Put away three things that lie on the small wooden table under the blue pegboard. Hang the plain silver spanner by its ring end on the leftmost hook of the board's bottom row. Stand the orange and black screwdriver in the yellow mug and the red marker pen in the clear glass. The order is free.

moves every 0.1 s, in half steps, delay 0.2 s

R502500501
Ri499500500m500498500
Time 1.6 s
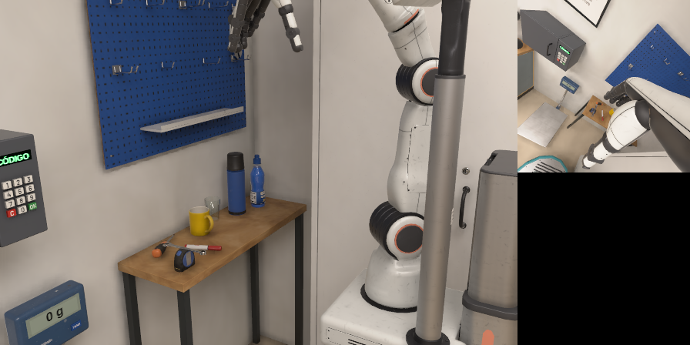C516 R501508534501600500416501554136t521485675i530648677m506649678r482650673l460647646e590529529

Ri497500500m500473498r500485502l500497502
Ri494500500m501437479r501441491l502469509
Ri493500499m502425446r502418458l509424494
Rm503449441r503434425l510416453
Rm502481461r502473443l505453435
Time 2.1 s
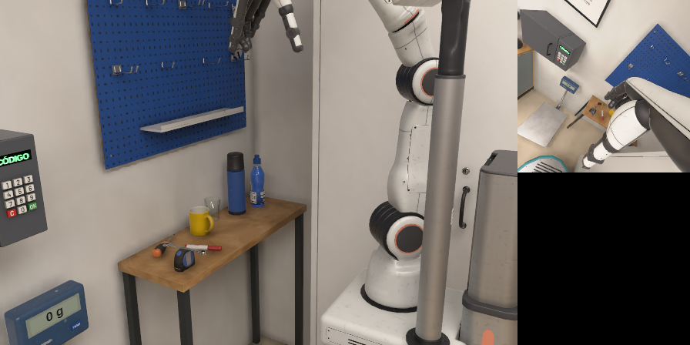C516 R501508534501600500416501555125t521485675i526649677m506612672r482622673l461635651e590529529

Rr501495475l502490452
Rm500499492l500501485
Ri500501500m500500493r501501493l501500494
R491508511501496498500t500506501i500496500
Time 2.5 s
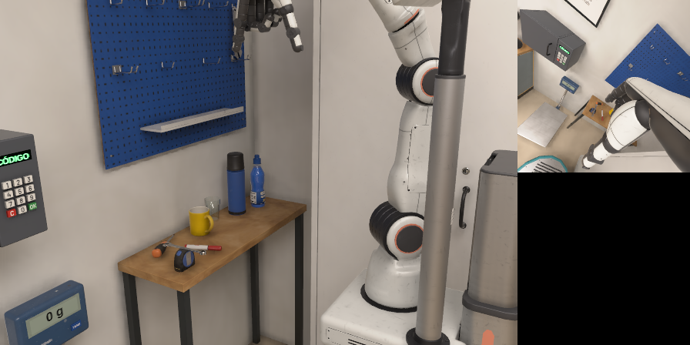C516 R501508534501600500416501555097t521484675i522643678m509562612r485557601l469555591e590529529

R478524523504490498500t500511501i500490500
R464544540507486498500t500513501i500488500
R454554555510484498500t500513500i500489500
R450564563510484500500t500513500i500488500
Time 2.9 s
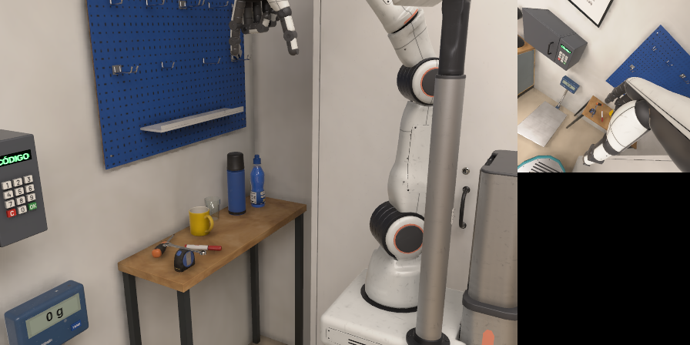C516 R499511536502600502414501551087t522491676i522637678m509562605r486557594l470555585e590529529

R450570563509488502500t500512500i500489500
R457572561507490504500t500512500i500489500
R460574558507492504500t500511500i500488493
R463580557506494505500t500509497i500488487
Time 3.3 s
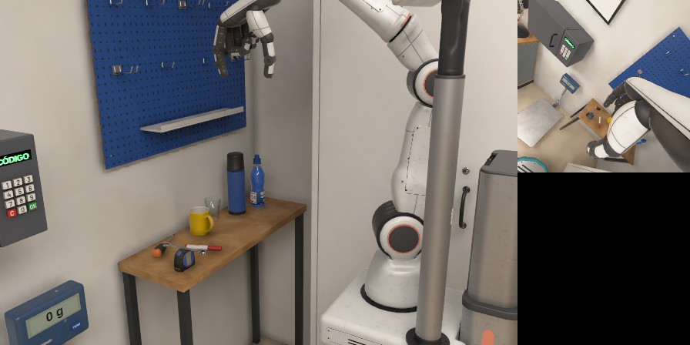C516 R488525549504600508409500541062t522508677i522621678m509562605r486557594l470555585e594530526

R465584554506494505500t500509492i502489480
R470586555506494505500t500510484i500497491
R474584556505496504500i500497493
R475582558505496504500t500504490
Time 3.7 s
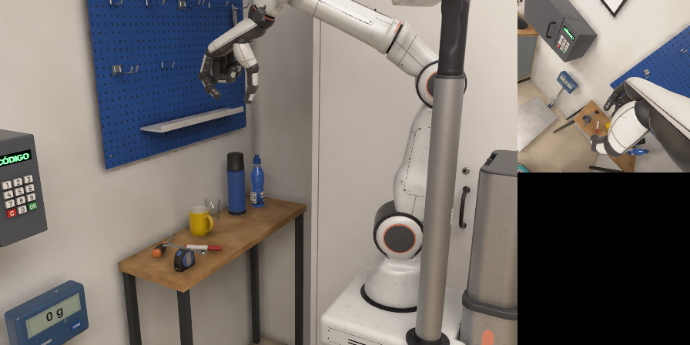C516 R479542561503599512406498535039t522522673i523603663m509562605r486557594l470555585e597530523

R472584562t500502498i500499500
R469586565505498504500t501506498i501496500m500500497r499500497l500501498
R469584565505498504500t501502498i500500499m500500501r499500500l500501500
R470582564503498505500t500502500i500497498m500500499r500500499l500500499
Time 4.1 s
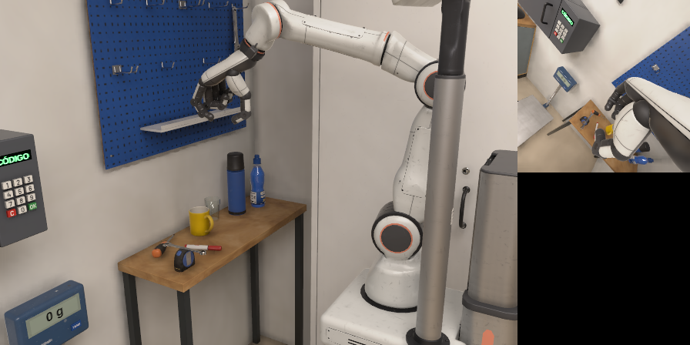C516 R473561574501599514405497532030t522530659i523601657m509562605r486557594l470555585e595530521

R470580561503498505500t501499497i500502499m500500502r500500501l500499501
R468578564505498504500m500500501
R462578567
R461576566503498503500
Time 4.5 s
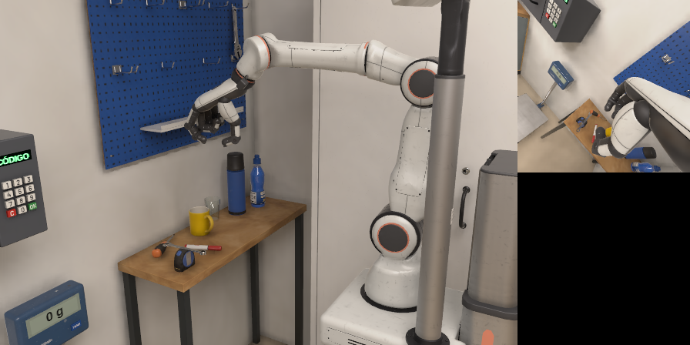C516 R465579588500599515405495530026t523533657i524599656m509562604r486557593l470555584e589529523

R458574564
R456568562505498504500
R452568561
R450566563503498503500
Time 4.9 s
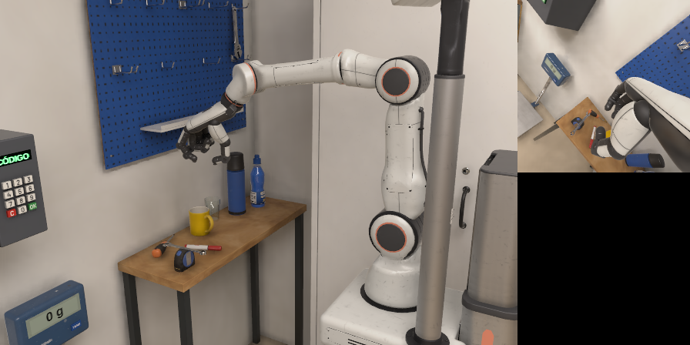C516 R456596602499599516404494529027t524533655i524601656m509562606r486557594l469555584e576529531

R448566566
R449568567503496503500
R452570567
R452574564503496503500
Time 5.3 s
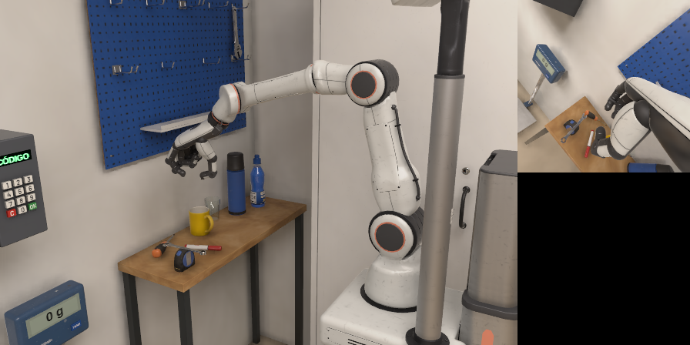C516 R444611616499599517404494527027t524533655i524601656m509562606r486557594l469555584e562532542

R450576560
R450576557505496504500
R450572554505496504500
R451572550503496503500
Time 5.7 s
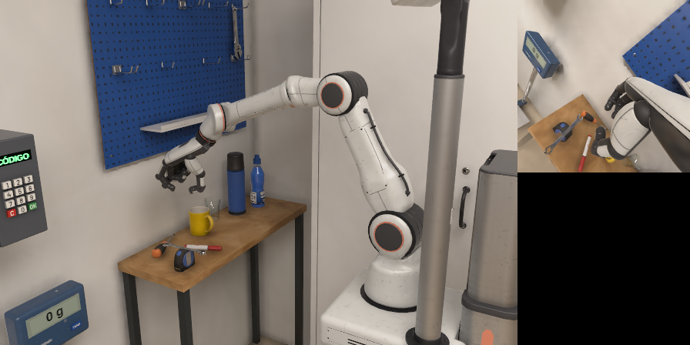C516 R433627630499598518403495524027t524533655i524601656m509562606r486557594l469555584e547540554

R450580544502496504500
R448582540502494504500
R448582537502494504500
R449584533502494504500
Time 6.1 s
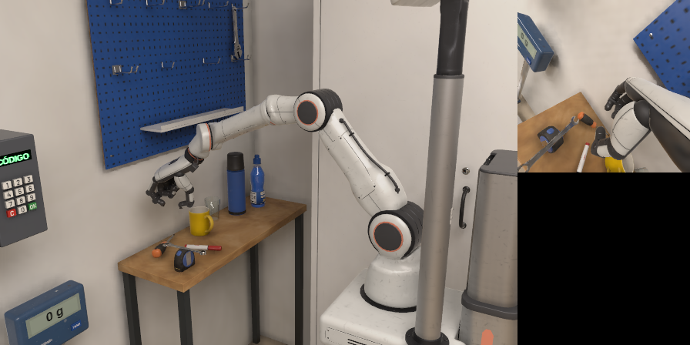C516 R422644641498598518402494521027t524533655i524601656m509562606r486557594l469555584e534552566

R454588527502496504500
R462586523502496504500
R475580521
R489564517
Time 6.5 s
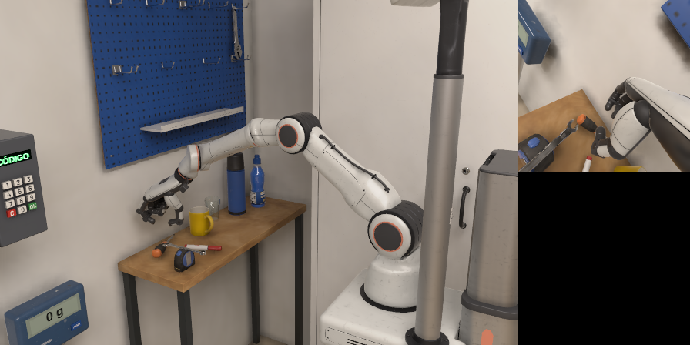C516 R411663649497598518402494517027t524533655i524601656m509562606r486557594l469555584e523569575

R497546510
R502524504502500504500
hold
hold
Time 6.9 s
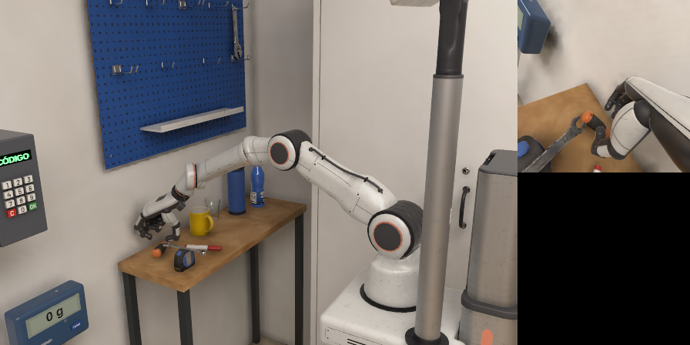C516 R407678652496598518402493516027t524533655i524601656m509562606r486557594l469555584e519580579

hold
hold
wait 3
R502516504t500501500i500499500
R501534508502500501500
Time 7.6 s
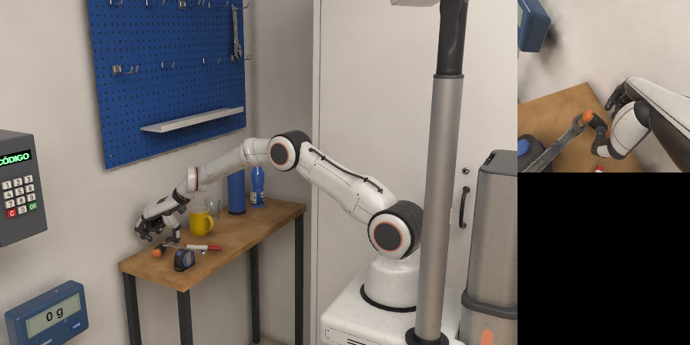C516 R407679652495598518402492516027t524533655i524601656m509562606r486557594l469555584e519580579

R502540507
R502532504
R502524504
R502520501
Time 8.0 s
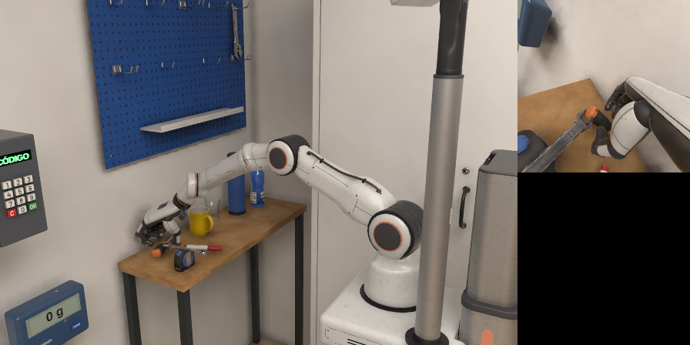C516 R407685654495598519402492516026t524534655i524600656m509562606r486557594l469555584e518584581

hold
R501500498
hold
Rt500504500i500498500
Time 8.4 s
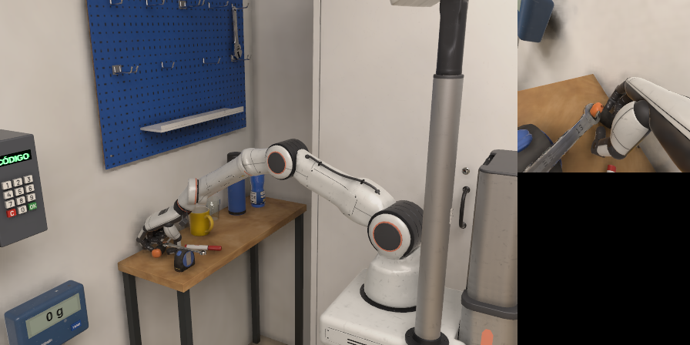C516 R407690654495598519402492516026t524534655i524600656m509562606r486557594l469555584e517587582

Rt500506500i500495500
hold
Rt500503500i500495500
Ri500495500
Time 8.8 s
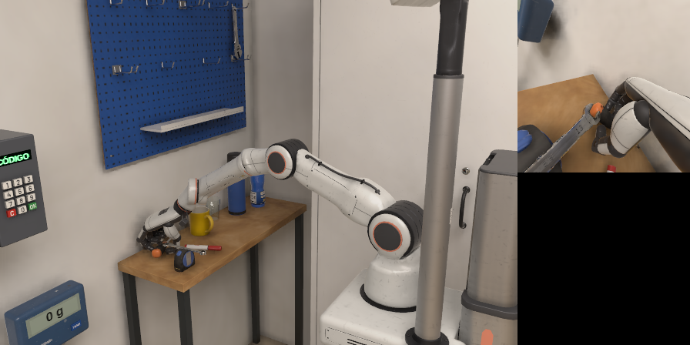C516 R407690654495598519402492516020t524538655i524596656m509562606r486557594l469555584e517586582

Rt500502500
Ri500501500
Rt501504498i501495498m500500498r500500498l501501499
Rt501510496i502488495m500499495r500500496l501501497
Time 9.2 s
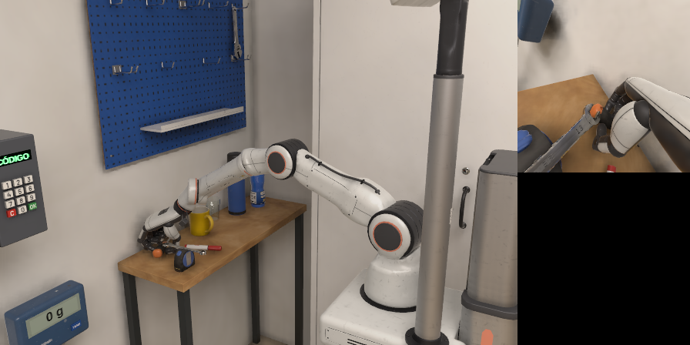C516 R407690654495598519402492516016t524540655i524593657m509562605r486557594l469555584e517586582

Rt502515493i503483492r500500496l501501496
Rt501515494m500500495r500500496l501501496
Rt502516494i503484494m500500495r500500496l501501496
Rm500500496r500501496l501501497
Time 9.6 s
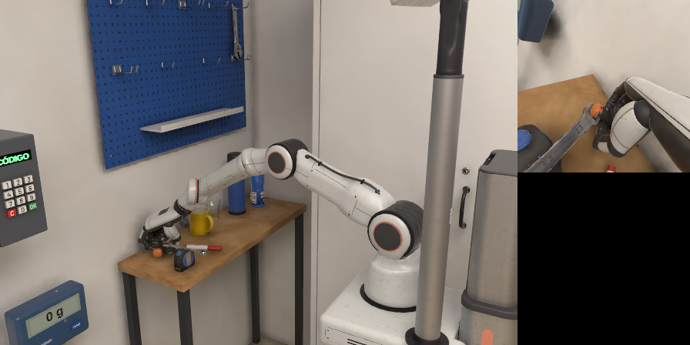C516 R407690654495598519402492516012t524542654i525590655m509561601r486557590l470556581e517586582

Rm500500496r500501496l500501497
Rt501516493m500500496r500501496l500501497
R503494500m500500496r500501496l500501497
R501476498m500501497r500501496l500501497
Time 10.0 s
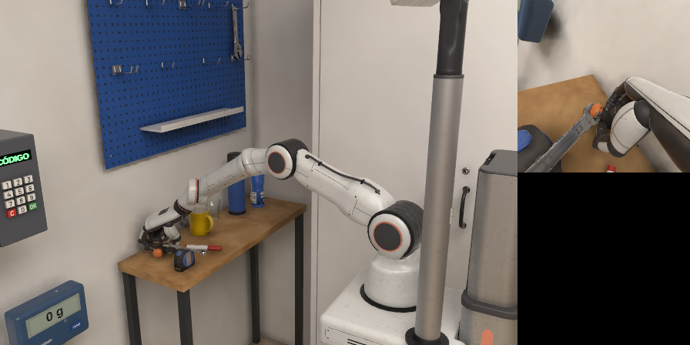C516 R407690654495598519402492516012t525542654i525589655m509561595r486558585l470558576e517586582

R500454497499500502500
R504430493495502503500m500502498r499502498
R512418489489506507500
R520408485483512512500
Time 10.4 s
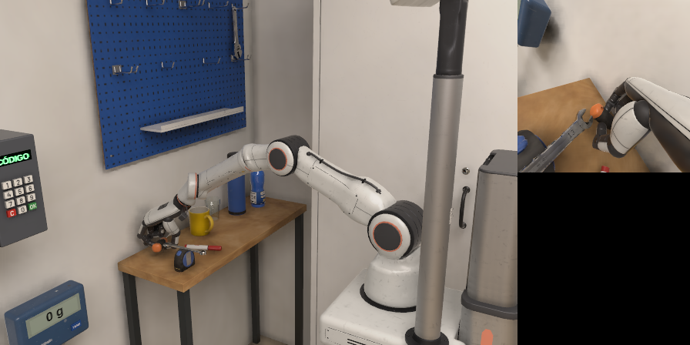C516 R407683654494598518402491517013t525542654i525589655m509562591r486559580l469559573e518584581

R529404480477514515500
R539402478474516515500
R548398477474516515500
R555402478474516515500
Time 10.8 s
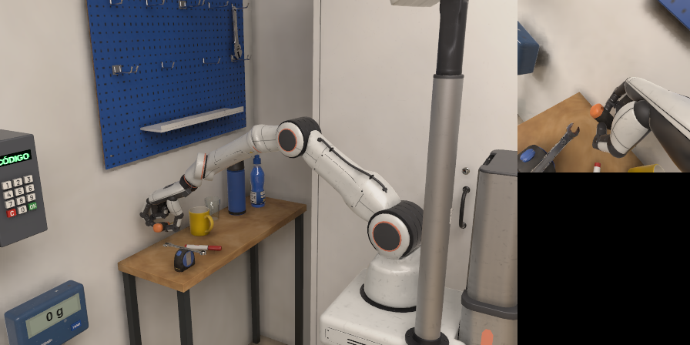C516 R411664650485599506405484527013t525542654i525589655m509563590r486560580l469559573e524570578

R562404479473516517500
R563410480473516517500
R565414484475516518500
R571420489473518519500
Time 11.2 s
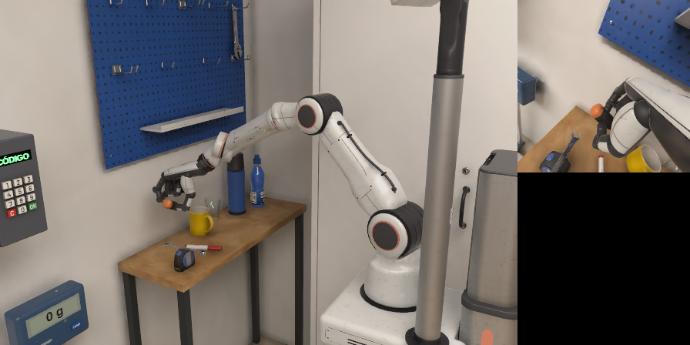C516 R422642644472596490412479542013t525542654i525589655m509563590r486560580l469559573e537554572

R576426496473518519500
R577432504476518519500
R575438516476520519500
R568448531476520519500
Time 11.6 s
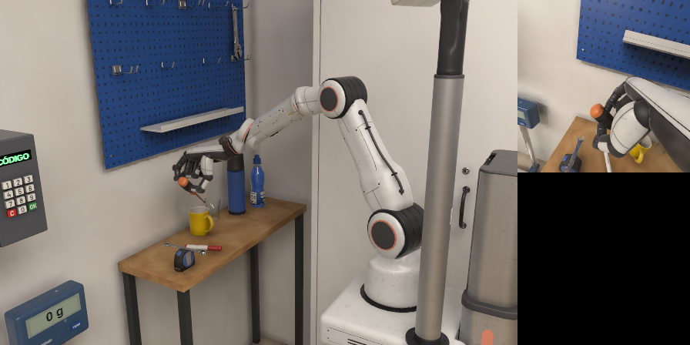C516 R437625642455587479423475558013t525542654i525589655m509563590r486560580l469559573e551543565

R558460546477520518500
R543474567478522521500
R526486581479522522500
R504500592481522520500
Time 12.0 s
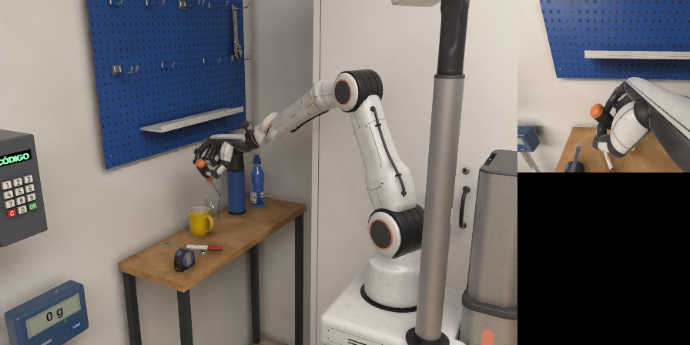C516 R449614650439575474438475574013t525542654i525589655m509563590r486560580l469559573e560538562

R485508594482522522500
R470520592482522524500
R460526589482522524500
R450528578482524524500
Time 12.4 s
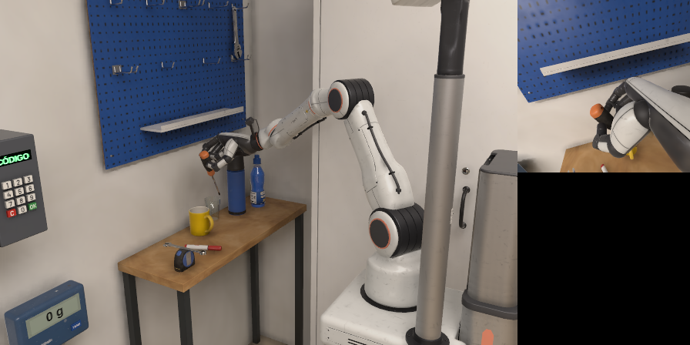C516 R447614670424560474454479586013t525542654i525589655m509563590r486560580l469559573e558545574

R447526567481524526500
R453524557484522523500
R463522547486520520500
R480520527493514515500
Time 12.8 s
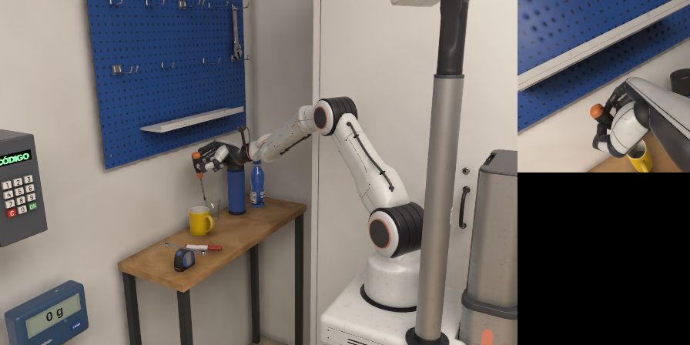C516 R436619687412542478470487594013t524542654i525589655m509563590r486560580l469559573e550558587

R491518511496508507500
R497508503
hold
R501498498502502501500
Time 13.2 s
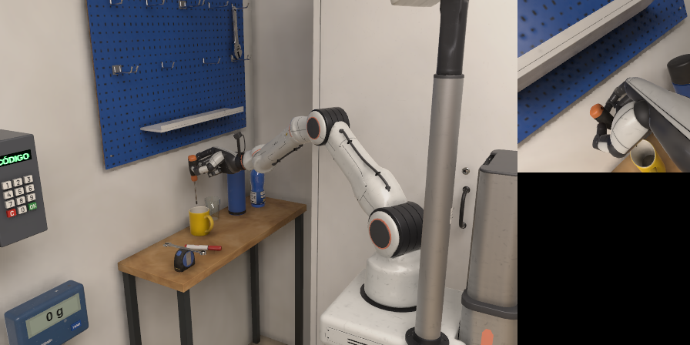C516 R432623693407533482478491597013t524542654i525589655m509563590r486560580l469559573e546566591

hold
R501498496500502500500
hold
hold
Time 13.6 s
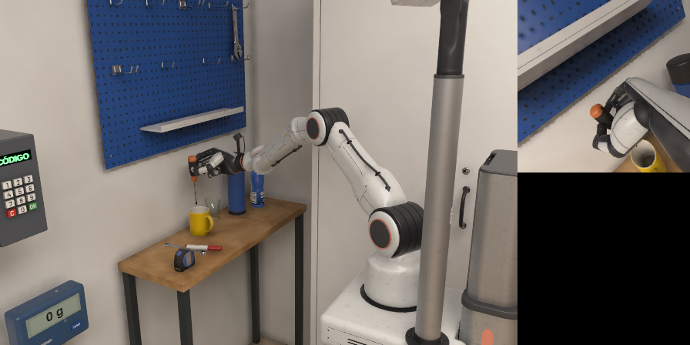C516 R431623694407532483479490597013t524542654i525589655m509563590r486560580l469559573e545566591

hold
hold
R498514499497500495500
R496534499493500489500
R494554495494502492500t502517493i502485495m500501499r500501499
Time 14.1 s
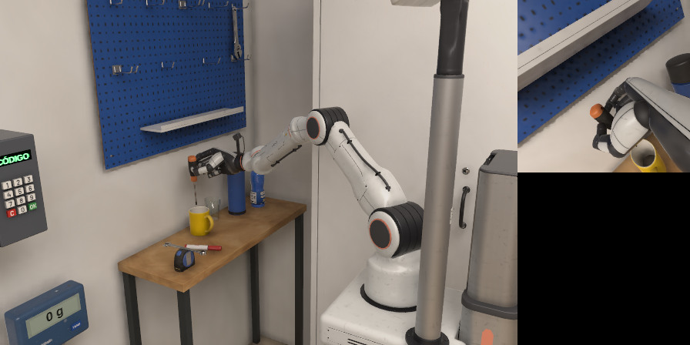C516 R431624693407533483479491597013t524542654i525589655m509563590r486560580l469559573e545566591

R498566490
R498568490
R495558493
R495540493
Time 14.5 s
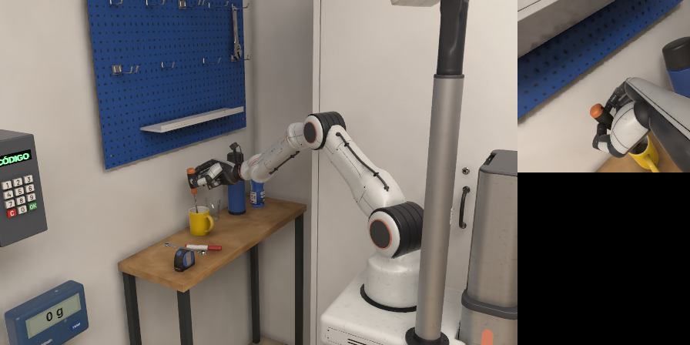C516 R430637693409537483479495598014t525542654i525590656m509564589r486561579l469559572e543569593

R498526493
R499516494
R498516493
R498516493
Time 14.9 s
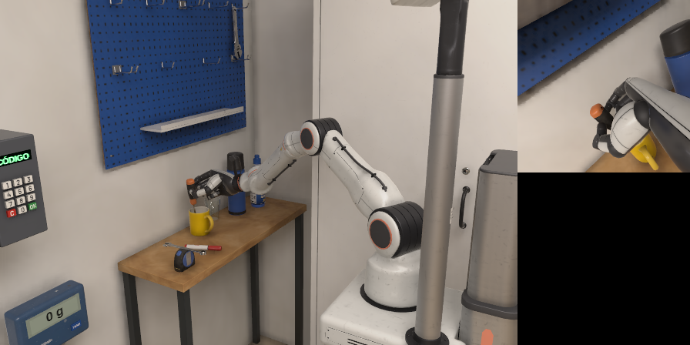C516 R429646692409536483479495598014t525542654i525590656m509564589r486561579l469559572e541574595

R498516493
R498510496
hold
hold
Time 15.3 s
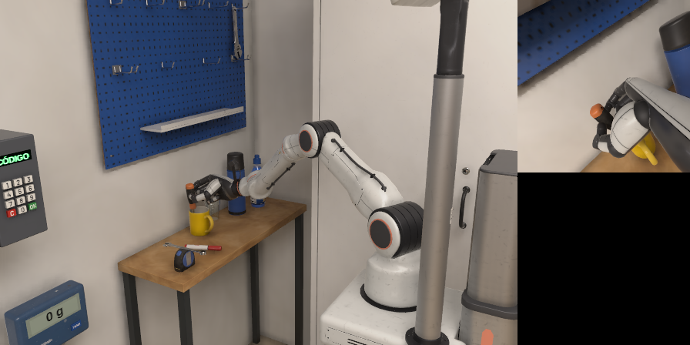C516 R429650691409537483479495598014t525542654i525590656m509564589r486561579l469559572e540576595

hold
hold
R503496497
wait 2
R501496498
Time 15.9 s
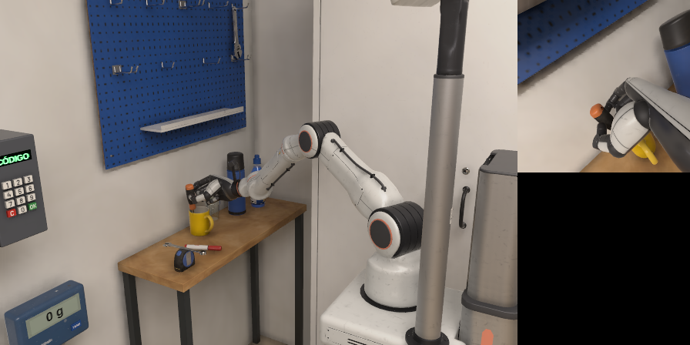C516 R429650691409537483480495598014t525542654i525590656m509564589r486561579l469559572e540576595

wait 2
Rt501508497i501492497
Rt500499500i500499500
Ri500501500
Rt500499500i500502500
Rt500499500i500502500
Rt500498500i500502500
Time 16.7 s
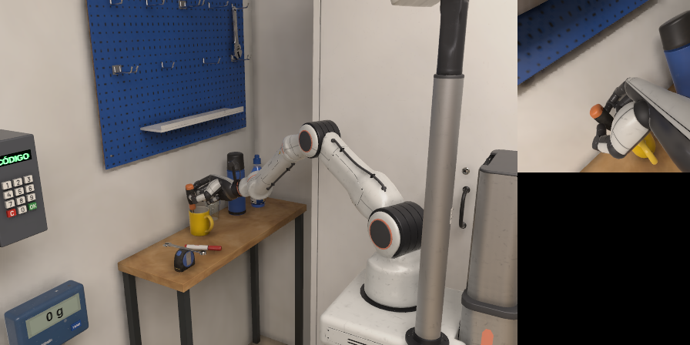C516 R429650691409537483480495598017t524540655i524591657m509564589r486561579l469559572e540576595

Rt499492500i499509499m500498506r500498505l501498503
Rm500497510l501496505
Rt499496500i499505500m500497511r500496506l501498507
Rm500500509r500499508l500499504
R511492499m500501506r500499506l500500503
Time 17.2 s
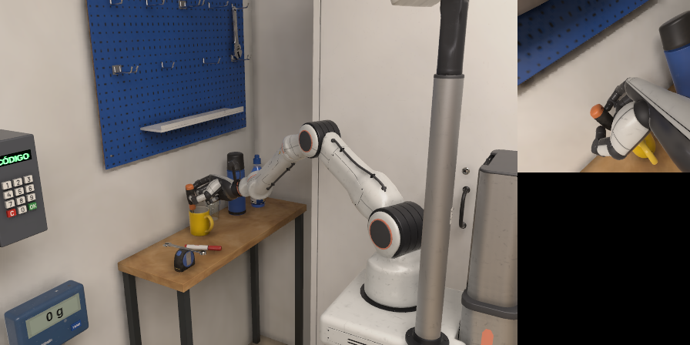C516 R429650691409537483480495598027t524533655i524600656m509562595r486559583l469557576e540576595

R528478500r500501505l500500502
R543466505m500500502r500500503l501500502
R552464507l501500502
R546470507l501500503
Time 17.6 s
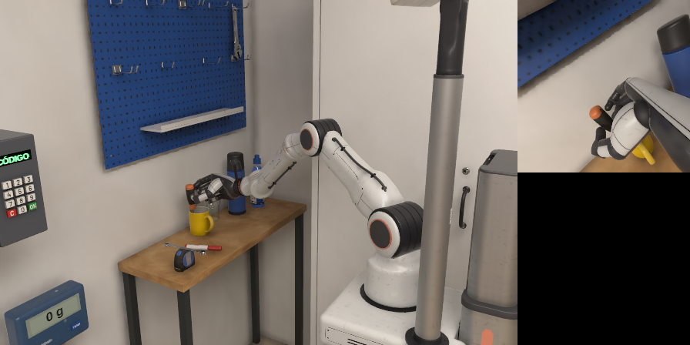C516 R431648691408537483480495598028t523532655i523601657m509562604r486557591l469556581e542574595

R532476503r500500501
R516486500
hold
hold
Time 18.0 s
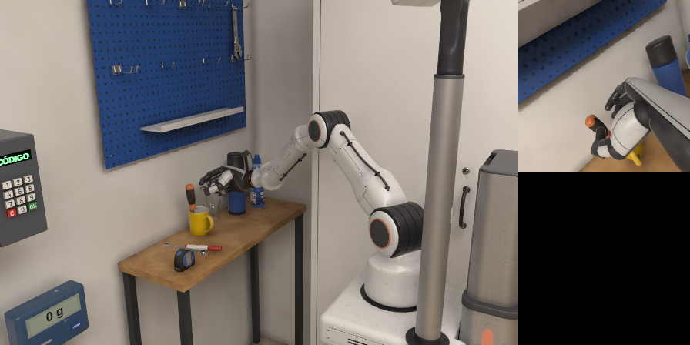C516 R441641693408537483480495598027t523532655i523601657m509562605r486557594l470556584e547568594

hold
R518502484499500492500t501507500i501495500
R532504467498500483500
R529502446498504477500i501495500
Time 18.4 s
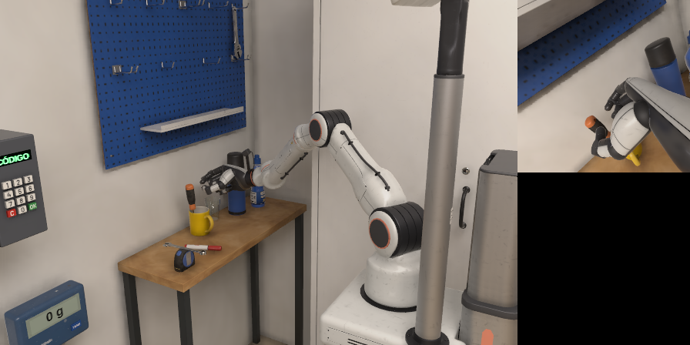C516 R441641693409537483480495598027t523532655i523601657m509562605r486557594l470556584e548568594

R516504430497508472500t500502499i500497499m500500499r500500499l500500499
R504504423498512467500t500499500i500498500m500501500r499500500l500499500
R500504425500514466500t500499499i500497499m500500499r500500499l501500500
R496510427498514465500t500504499i501493498m500500496r500501496l501501497
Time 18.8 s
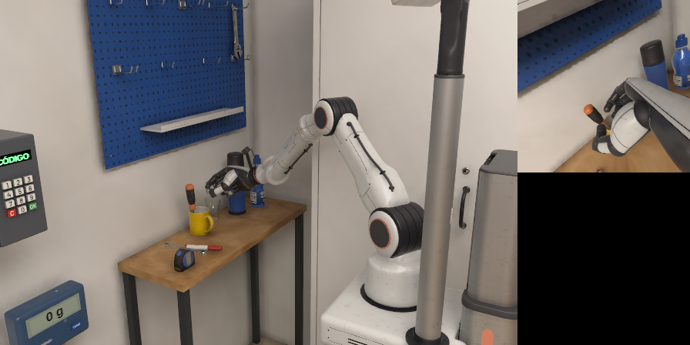C516 R447643683415550486483500599017t524539654i524595656m509562605r486557594l470556584e550556585

R497514435498514467500t500501500i500501500m500500501r500500501l500500501
R497510451499510476500i499503501r500500502
R500508469498506483500t500498501i499503501r500500502l500500502
R502510476497504487500
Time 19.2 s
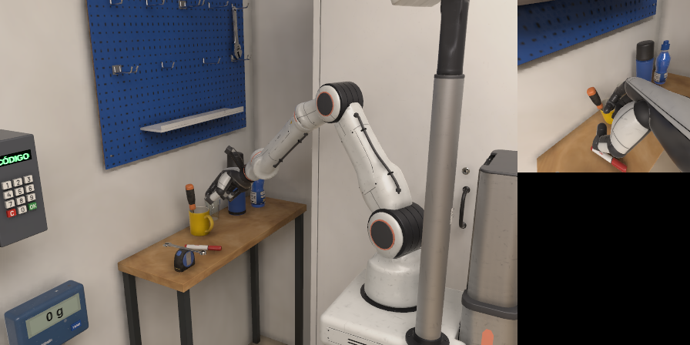C516 R448646669428569495495503600014t524541654i525591655m509562603r486557592l470556583e550546570

R501508477499504489500
R499506479500504490500
R501504480500504490500
R503510471497506485500
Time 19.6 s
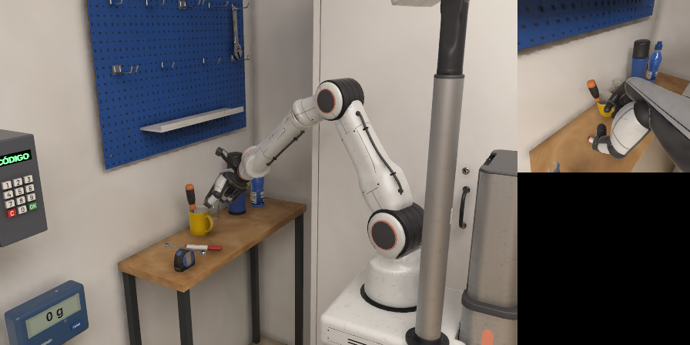C516 R448648664435576497500504600017t524539655i524594656m509562606r486557594l470556585e549544566

R502516460495508475500
R498520452494508466500
R491522454495508465500
R484524463497508463500
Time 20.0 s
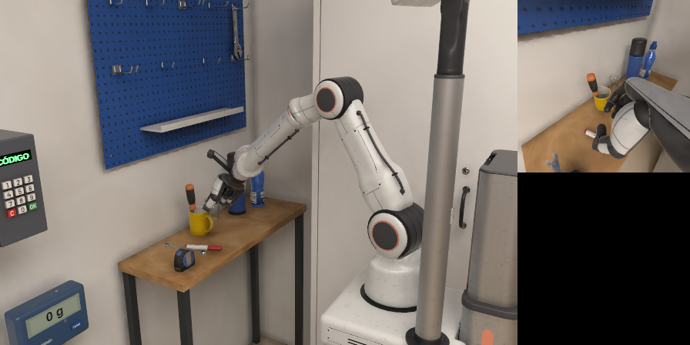C516 R449650658445583499506505600017t524539655i524594656m509562606r486557594l470556585e547542562

R476524475494506464500
R463528488494504464500
R449536505497502463500
R444546524498500467500
